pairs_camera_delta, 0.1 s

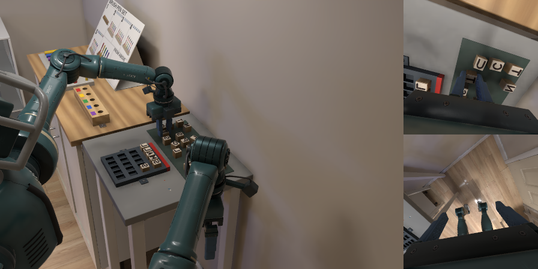R 7 208 883, -3 83 56, 14 56 -81, 110. L -131 -10 1449, -3 83 56, 84 -29 47, 23. Base. Camera 837, 3 -83 -56

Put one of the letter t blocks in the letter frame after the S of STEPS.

R: position x=+0 y=+0 z=+0 | L: position x=+0 y=-1 z=-1 grip=-9 | base forward=+0 left=+0 turn_left=+0.0
